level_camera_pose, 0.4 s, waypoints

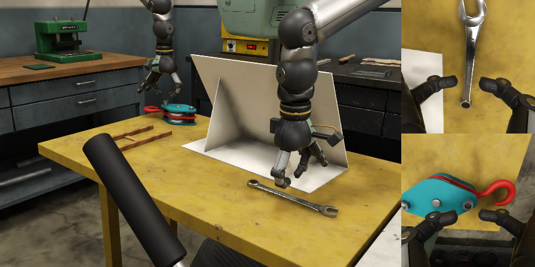R -123 317 1355, 0 100 1, -85 0 53, 28, tips 0 -24 129, 23 101 131, 0 22 131, -23 101 131. L 195 358 749, 6 100 6, -67 9 -74, 28, tips 0 24 129, 23 -100 131, 0 -22 131, -23 -103 129. Base. Camera 1263, 0 32 95, 100 0 0
R469579589500600501415500553028t500500500i500500500m500500500r500500500 L549590437506600506433509426028t500500500i500500500m500500500r500500500 B500500500

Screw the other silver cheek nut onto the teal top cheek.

R469586589500600500416500554028t500501499i500502498r500502498 L549590437506600507433509426028i500497497
